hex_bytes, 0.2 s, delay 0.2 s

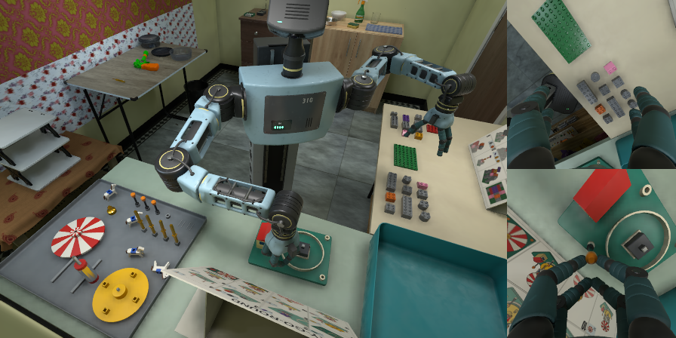R 80 696 374, 2 100 2, 88 -3 47, 10, tips 18 -13 131, 19 13 132, -19 6 131, -19 -6 130. L 641 598 784, -1 100 0, 54 0 -84, 112, tips 19 66 131, 19 -66 131, -19 -66 131, -19 66 131. Base. Camera 1575, 0 69 73, 100 -1 0

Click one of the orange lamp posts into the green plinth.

7FA7FD83E7F47F9800FFF800800800800800800800800800800800800800800800800800800000800800800800800800800800800800800800800800800
